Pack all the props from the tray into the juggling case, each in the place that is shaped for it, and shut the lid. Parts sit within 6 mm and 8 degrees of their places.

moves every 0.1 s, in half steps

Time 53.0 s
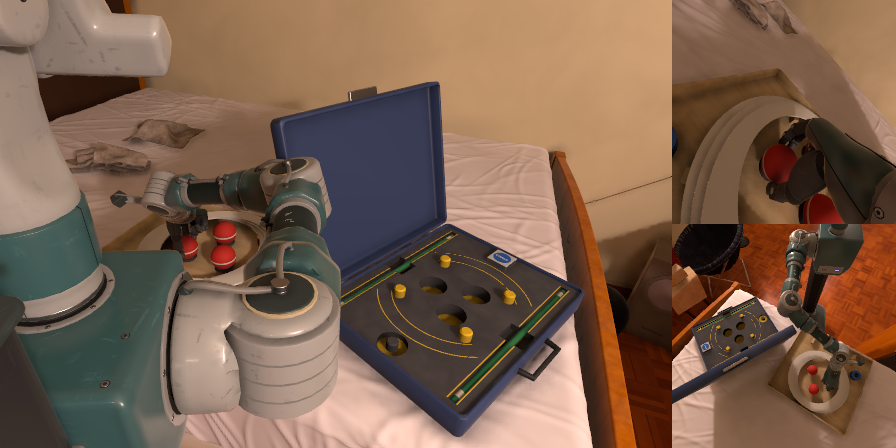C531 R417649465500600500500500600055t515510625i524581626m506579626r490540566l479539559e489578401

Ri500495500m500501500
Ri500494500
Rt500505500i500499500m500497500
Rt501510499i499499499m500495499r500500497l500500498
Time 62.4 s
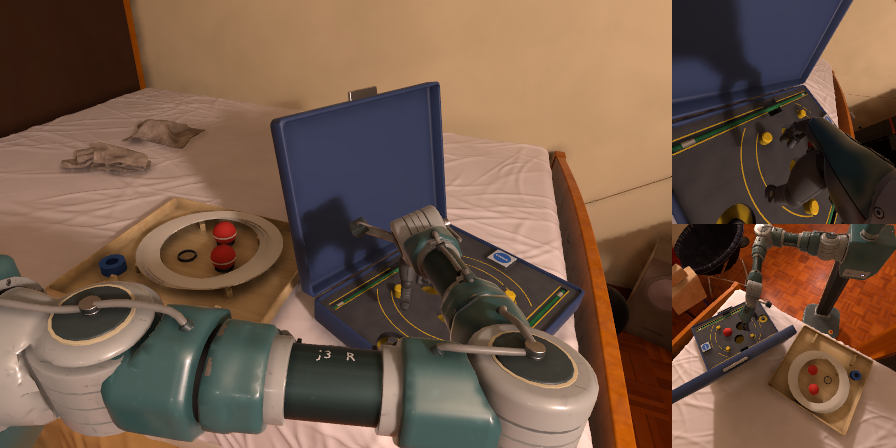C531 R540633409500600500539500592066t515506624i524588626m506587625r490540566l479539559e540572305

B504558482
B503549484
B502537488
B501524492
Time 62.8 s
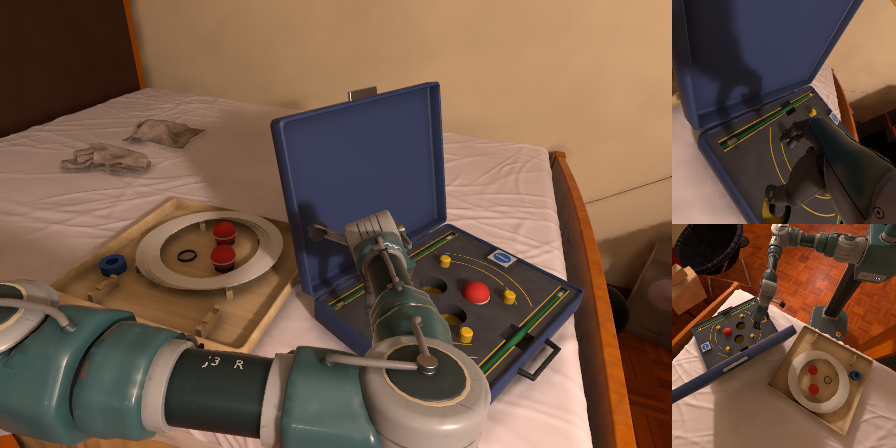C531 R525633405500600500543500590066t515506624i524588626m506587625r490540566l479539559e519572301

B501510497
hold
hold
hold
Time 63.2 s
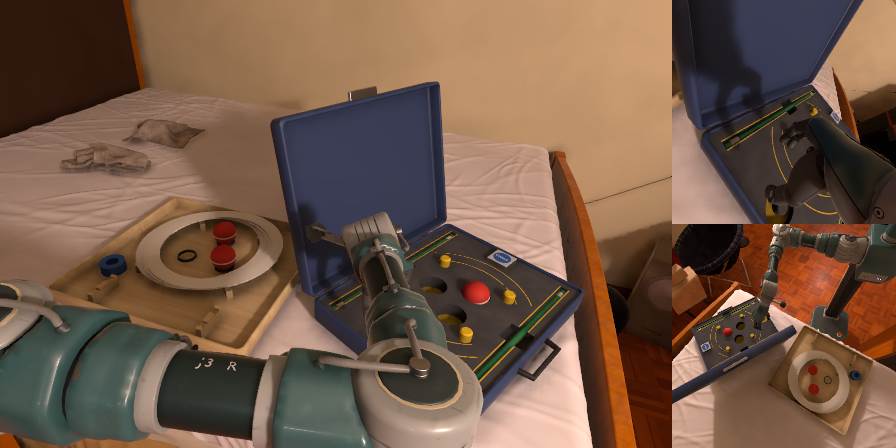C531 R525634405500600500543500590066t515506624i524588626m506587625r490540566l479539559e517572301

hold
hold
hold
hold
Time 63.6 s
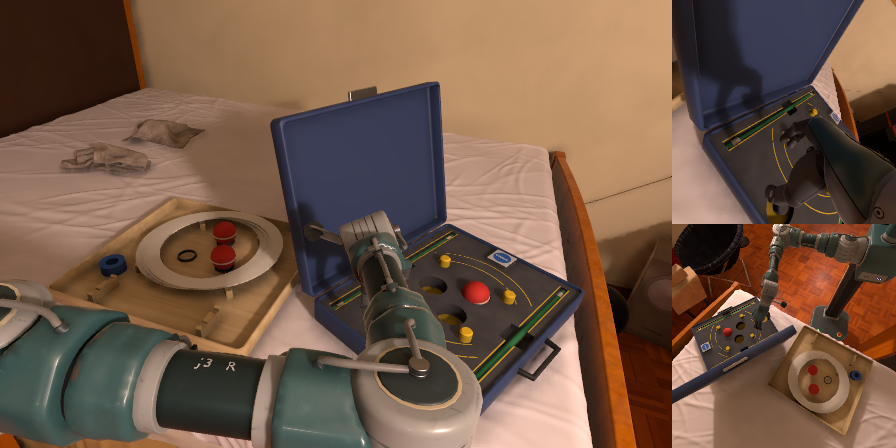C531 R524633405500600500543500590066t515506624i524588626m506587625r490540566l479539559e517572301

R481486493t500497500i500502500m500503500
R457474486
R428466479500502500500
R409468475
